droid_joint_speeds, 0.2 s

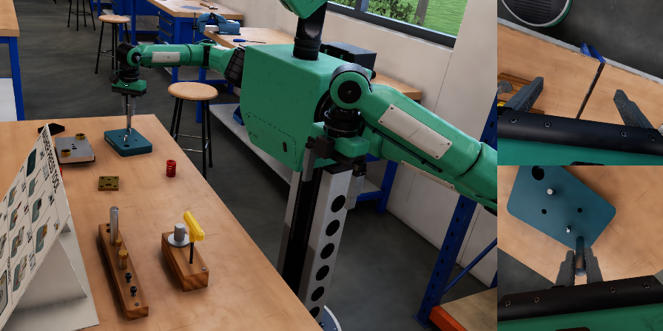R joints 114 110 -112 122 -97 95 -31, 330 -572 984, 0 -1 -100, 69 -72 1, 15. L joints 105 90 -73 132 -67 113 -133, 332 417 1172, 0 0 -100, 0 100 0, 110. Torso joints 657. Base. Camera 970 955 1592, -56 -70 -43, -81 58 11

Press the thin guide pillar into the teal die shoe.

[-0.02, 0.01, -0.11, -0.01, -0.06, -0.11, -0.01, 1.00, 0.01, -0.01, 0.01, -0.01, 0.02, 0.02, 0.01, 0.00, -0.009, 0.000, 0.000, 0.00]
